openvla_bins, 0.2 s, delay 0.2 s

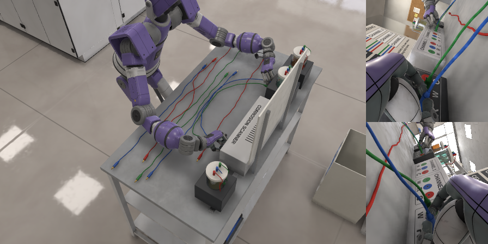R 197 113 1565, 69 53 49, 52 -84 18, 0, tips 19 37 105, 19 55 106, 6 45 62, -10 43 55. L 470 -202 1806, 35 92 18, 51 -35 78, 0, tips 20 -36 104, 20 -57 107, 7 -45 62, -10 -43 56. Base. Camera 1331, -3 -63 -78

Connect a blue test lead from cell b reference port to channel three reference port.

124 125 129 128 127 128 0 127 116 134 126 139 134 128 128 128 128 128 128 123 125 129 128 128 128 1 128 141 134 126 116 135 128 128 128 128 128 128 129 128 128
